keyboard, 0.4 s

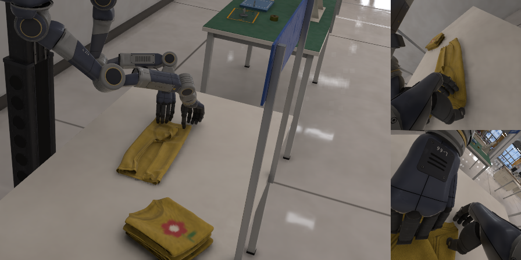R 79 1028 1830, -2 100 -7, 39 7 92, 42, tips 15 18 124, 21 75 125, 4 76 125, -13 76 122, -27 78 109. L -34 1029 1856, -1 100 -7, 0 7 100, 42, tips 15 -19 124, 21 -75 125, 4 -76 125, -13 -76 122, -27 -78 109. Base. Camera 1051, 5 50 86, 99 -11 0

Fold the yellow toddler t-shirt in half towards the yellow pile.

R> f7 s1 x1 L> f7
